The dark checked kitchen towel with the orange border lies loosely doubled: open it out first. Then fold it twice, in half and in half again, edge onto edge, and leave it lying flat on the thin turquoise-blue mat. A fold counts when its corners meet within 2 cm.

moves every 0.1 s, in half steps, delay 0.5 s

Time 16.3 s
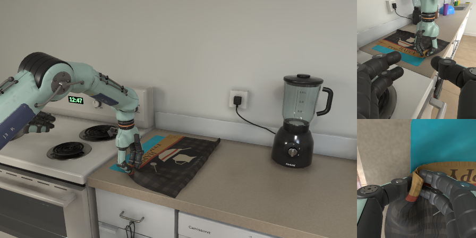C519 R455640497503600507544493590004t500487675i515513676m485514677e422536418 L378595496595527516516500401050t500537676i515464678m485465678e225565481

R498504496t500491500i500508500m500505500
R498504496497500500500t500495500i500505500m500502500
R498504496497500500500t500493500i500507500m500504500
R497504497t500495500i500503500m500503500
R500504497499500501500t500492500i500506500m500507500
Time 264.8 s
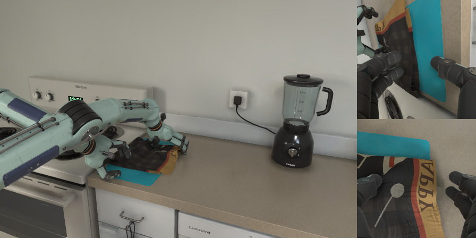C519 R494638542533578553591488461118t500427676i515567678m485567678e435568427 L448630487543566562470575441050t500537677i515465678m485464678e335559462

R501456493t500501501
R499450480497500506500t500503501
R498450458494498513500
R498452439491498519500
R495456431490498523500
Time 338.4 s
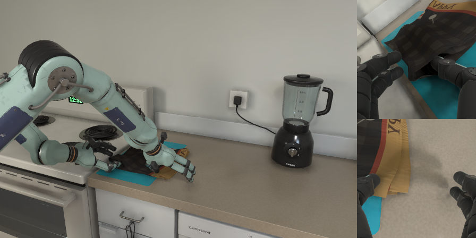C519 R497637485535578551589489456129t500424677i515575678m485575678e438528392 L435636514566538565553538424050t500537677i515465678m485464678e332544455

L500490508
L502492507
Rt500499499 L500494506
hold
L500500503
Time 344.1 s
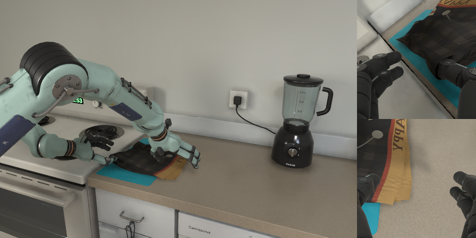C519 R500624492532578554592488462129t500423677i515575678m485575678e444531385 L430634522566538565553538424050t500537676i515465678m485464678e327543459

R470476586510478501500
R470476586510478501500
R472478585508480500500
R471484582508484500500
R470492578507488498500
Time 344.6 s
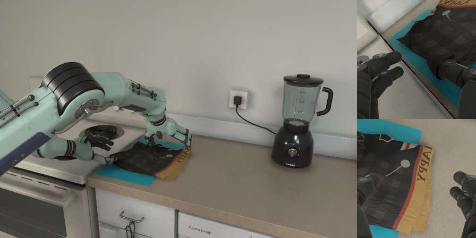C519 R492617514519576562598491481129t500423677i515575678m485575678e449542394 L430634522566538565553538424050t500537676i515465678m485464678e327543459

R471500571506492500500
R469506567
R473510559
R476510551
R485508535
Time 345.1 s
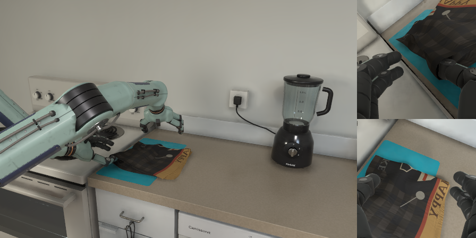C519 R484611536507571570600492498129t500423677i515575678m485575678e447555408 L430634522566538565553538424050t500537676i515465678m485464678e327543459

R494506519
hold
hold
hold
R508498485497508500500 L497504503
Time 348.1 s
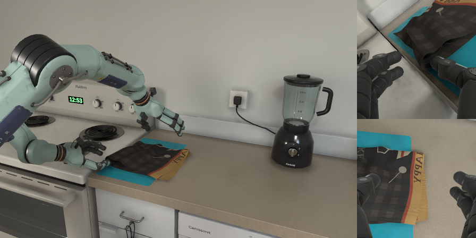C519 R487602509537578550589487456129t500423677i515575678m485575678e433525395 L424636512566538565553538424050t500537676i515465678m485464678e325540458

R501502493 L502498489
hold
hold
hold
R516518488
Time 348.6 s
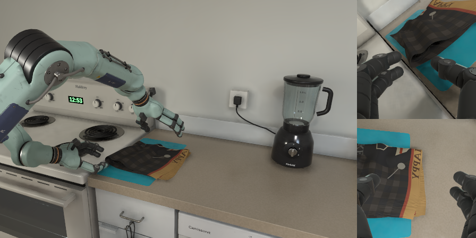C519 R487602505537578550589487456129t500423677i515575678m485575678e432522391 L424634504566538565553538424050t500537676i515465678m485464678e326536455

R531536472
R546550458
R550554454
R553556451
R556558451e531514466
R556558451
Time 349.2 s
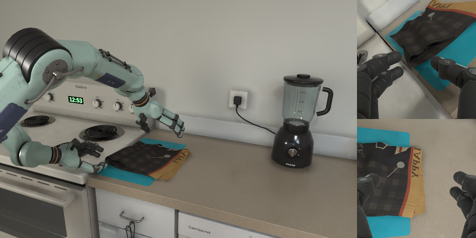C519 R489604502537578550589486456129t500423677i515575678m485575678e434523390 L424633504566538565553538424050t500537676i515465678m485464678e326536454

R554560449
R553558451
R551556452
R545554460
R534552471
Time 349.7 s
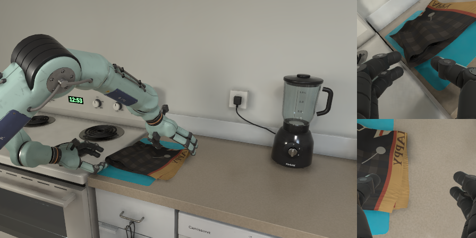C519 R502617489537578550589487456129t500423677i515575678m485575678e442527383 L424633504566538565553538424050t500537676i515465678m485464678e326536454

R518544486
R506534497
R501526501
R500520503
R499512504
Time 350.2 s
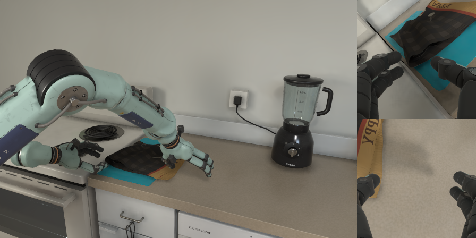C519 R515631477537578550589487456129t500423677i515575678m485575678e449534379 L424633503566538565553538424050t500537676i515465678m485464678e326536454

R493506505
R492506506
R492506506
R492506506
R490506505t500499499
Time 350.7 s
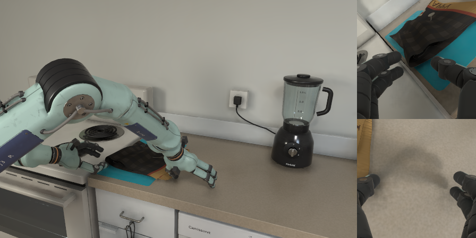C519 R516638476537578550589487456129t500423677i515575678m485575678e450536380 L424633503566538565553538424050t500537676i515465678m485464678e326536454

R489506506
R490506508
R490506508
R492506506
R489506506t500498500
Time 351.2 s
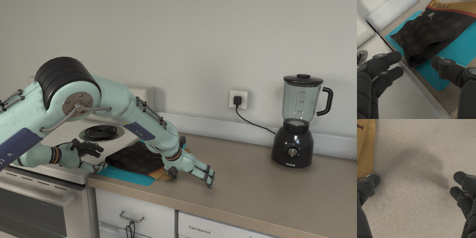C519 R514638477536578551589487456128t500424677i515575678m485575678e449534381 L424633503566538565553538424050t500537676i515465678m485464678e326536454

R490506508
R492506506
R495506506
R496506504
hold
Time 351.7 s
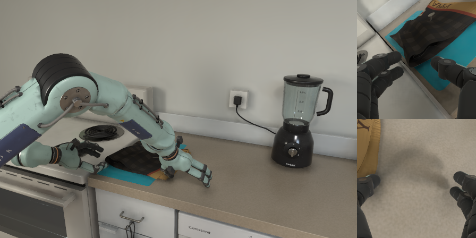C519 R511638478536578551589487456128t500424676i515575678m485575678e447533383 L424633503566538565553538424050t500537676i515465678m485464678e326536454

hold
hold
L522492496496498502500
L548482489493498505500
L568474481490496508500
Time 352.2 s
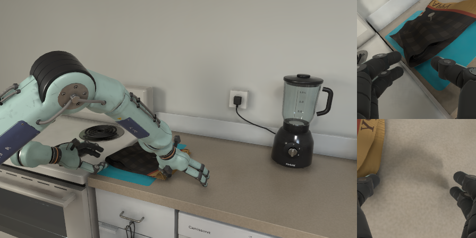C519 R509638479536578551589487456129t500423676i515575678m485575678e446532384 L424633503566538565553538424050t500537676i515465678m485464678e326536454

L577476481490496508500
L586480483492496506500
L586490489
L590500490
Rt500499501 L589506494
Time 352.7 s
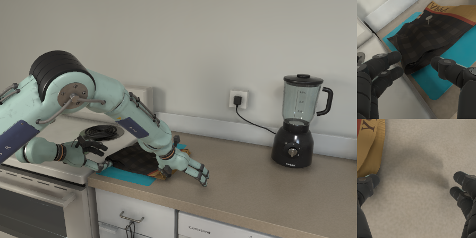C519 R509638479536578551589487456130t500423676i515575678m485575678e446532384 L432630501564542564553536423050t500537676i515465678m485464678e330535449

L589508497
L588508499
L586508497499500499500
L582510499
L565516500500500500500
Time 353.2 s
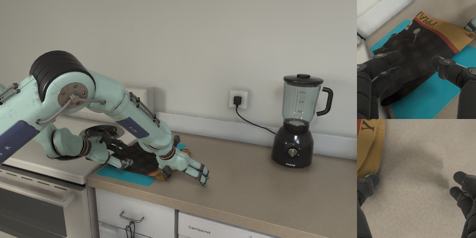C519 R509638479536578551589487456130t500423677i515575678m485575678e446532384 L455627498562546564553535423050t500537676i515465678m485464678e344542437

Rt500500499 L541524502
L520526505
L507524504
L502520504
L502520504
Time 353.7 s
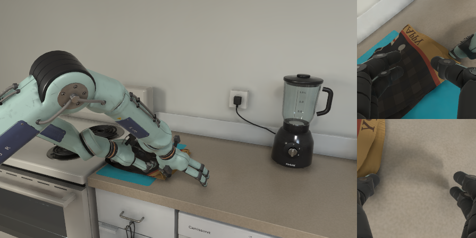C519 R509638478536578551589488456130t500423677i515575678m485575678e446532384 L474628496562547563553534423050t500537676i515465678m485464678e354556432

L502518504
L502516504
L500514503
L500514503t500501500
hold
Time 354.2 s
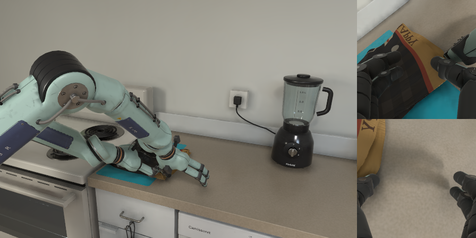C519 R509638479536578551589487456129t500423676i515575678m485575678e446532384 L478634496562547563553534423050t500537676i515465678m485464678e358565432

Lt500502501
hold
hold
hold
hold
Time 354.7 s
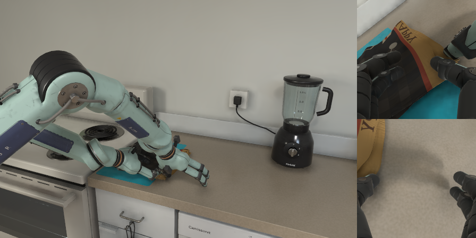C519 R509638479536578551589487456129t500423676i515575678m485575678e446532384 L478636496562547563553534423049t500536676i515465678m485464678e358566432

L503504503
Rt500501500 L504504501
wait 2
Lt500501500
hold
R503504503
R506498503
R509492505
R511484512e505498486
R512480519
R515478525
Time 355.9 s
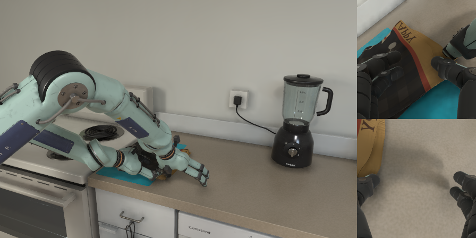C519 R509638479536578551589487456129t500423676i515575678m485575678e446532384 L478637496562547563553534423050t500537677i515465678m485464678e358567432

R514480526 Lt500499500
R513482525
R509488519
hold
R502502504
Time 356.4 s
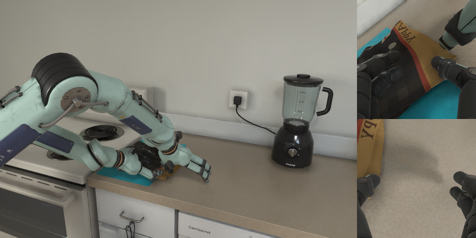C519 R512634482537578550589487456129t500424676i515575678m485575678e448534383 L478637496562547563553534423051t500538677i515465678m485464678e358567432

hold
R501502501
hold
R493508499
R484516497
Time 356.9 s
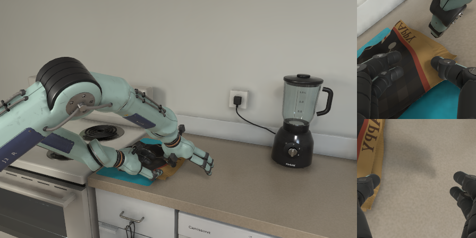C519 R514630485537578550589487456129t500424676i515575678m485575678e448535384 L478637496562547563553534423050t500537677i515465678m485464678e358567432

R478522494
R476524494
R483524495
R489522501
R496522502
R497518503
R500512500 L500494500
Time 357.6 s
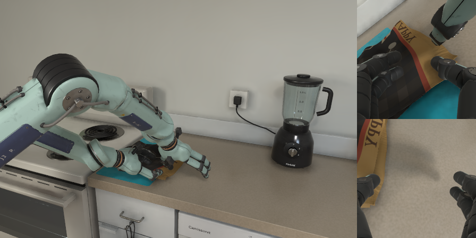C519 R510634483537578550589487456129t500424676i515575678m485575678e446533385 L478637496562547563553534423050t500537677i515465678m485464678e358567432

L497482500
Rt500499501 L487470499
Rt500499500 L473464497501500499500
R500506503 L450470498t500501500
Rt500498500 L428484502503502500500
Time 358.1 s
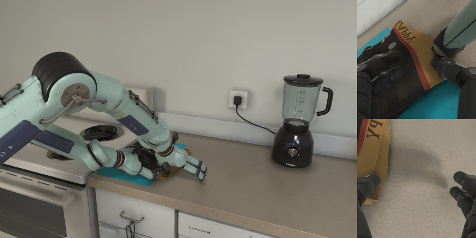C519 R508638483537578550589487456129t500424676i515575678m485575678e445533387 L478636496562547563553535423050t500537677i515465678m485464678e358566432

L413492507504502498500
L405494506504502498500
L406496509504500498500
L413500513
Rt500499499 L421506515
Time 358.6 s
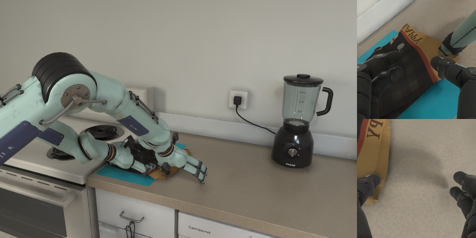C519 R508638483536578550589487456129t500424677i515575678m485575678e446533387 L470629495562545564553535423050t500537677i515465678m485464678e354555431

L426510519500500500500
L436512520
L447512517
L462510512
hold
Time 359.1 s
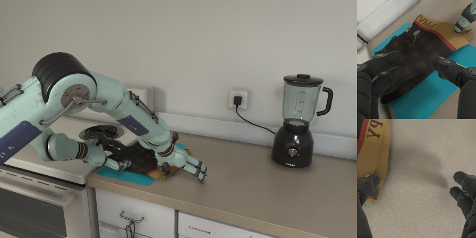C519 R508638483536578551589487456129t500423677i515575678m485575678e446533387 L444627497564542564553537424050t500537677i515465678m485464678e339536438

L496504504
hold
hold
hold
hold
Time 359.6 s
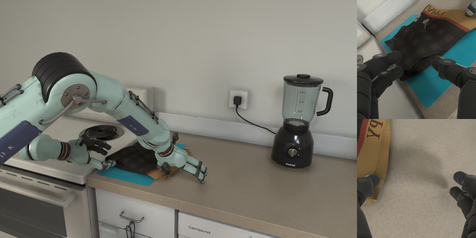C519 R508638483536578550589487456129t500423676i515575678m485575678e446533387 L432629500564542564553537424050t500537677i515465678m485464678e332533443

Rt500500501 L512502519497498503500
L523500537496498504500
L531496552496498507500
L533496559495496509500
L533498559493496507500
L530504554495496506500
L519512536
L508520518
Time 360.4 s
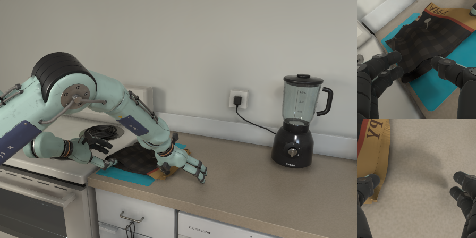C519 R508638483536578551589487456129t500423677i515575678m485575678e446533387 L435628505562544564553537423050t500537677i515465678m485464678e334534443

Rt500500499 L500526508
L499526507
L499524504
L499524504
L497520506
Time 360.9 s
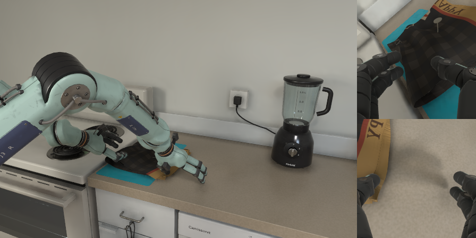C519 R508638483536578551589488456129t500423677i515575678m485575678e446533387 L442629517558550564553537423050t500537677i515465678m485464678e340540442

L496518504
L497514503
L499514501
hold
hold
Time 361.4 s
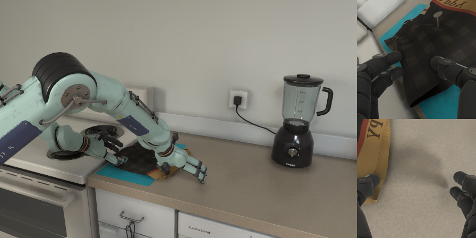C519 R508638483536578551589487456129t500423676i515575678m485575678e446533387 L441634518558550564553537424050t500537677i515465678m485464678e340543445

L500506503499500501500
hold
Rt500499501
L500504503
L502494504
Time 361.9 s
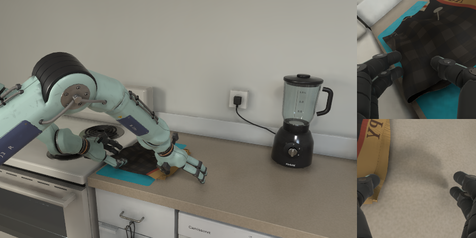C519 R508638483536578550589487456129t500423676i515575678m485575678e446533387 L440636518558550564553537424050t500537677i515465678m485464678e340544446

L503482506
L509468508
L513464512
L520474523500498503500
L524486533499496504500
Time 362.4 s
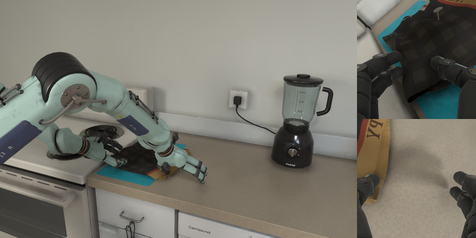C519 R508638483536578551589487456129t500423677i515575678m485575678e446533387 L440636518558550564553537424050t500537677i515465678m485464678e340544446

L530492535497494506500e539524460
Rt500500499 L528496531e533528473
L528500528500496503500e519528493
L523506529500496503500e506526517
L515516522e505522515
